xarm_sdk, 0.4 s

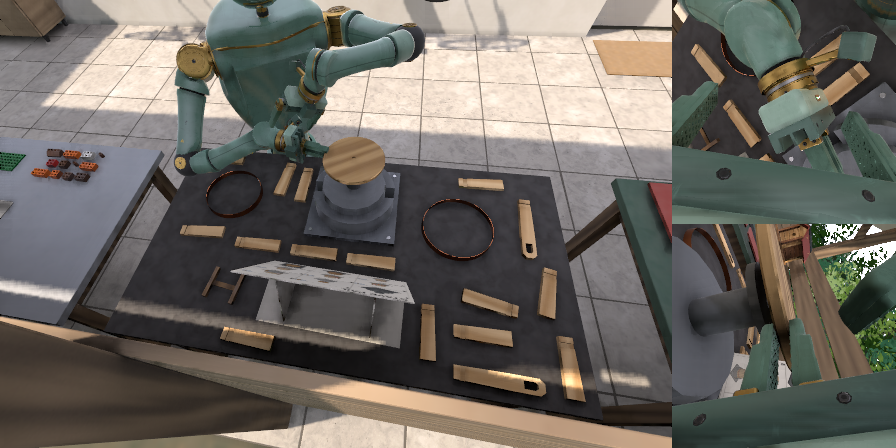R 482 38 231, 68 73 0, 0 1 100, 12. L 405 -31 303, -24 -47 -85, -9 88 -47, 110. Base. Camera 1163 -132 943, -51 13 -85, 35 94 -6
right.set_servo_cartesian([482.1, 37.9, 231.0, 90.2, 0.2, 136.9])
right.set_gripper_position(90)
left.set_servo_cartesian([404.7, -30.6, 302.5, -151.1, -14.8, 177.8])
left.set_gripper_position(850)
base.move(0.0, 0.0, 0.0)

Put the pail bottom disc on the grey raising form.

right.set_servo_cartesian([480.0, 37.0, 219.1, 89.6, -0.2, 136.8])
right.set_gripper_position(0)
left.set_servo_cartesian([404.6, -30.7, 302.6, -151.1, -14.8, 177.8])
base.move(0.0, -0.1, 0.0)
